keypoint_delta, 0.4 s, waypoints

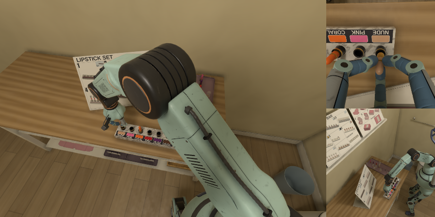R -211 656 358, 2 100 -2, -75 3 67, 9, tips 0 -13 146, 10 6 145, -11 6 146. Base. Head -3 56. Camera 746, 0 83 56, 100 0 0

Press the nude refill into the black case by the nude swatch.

R497508504500500501513501489t500514492i484488489m517488488 B500500500
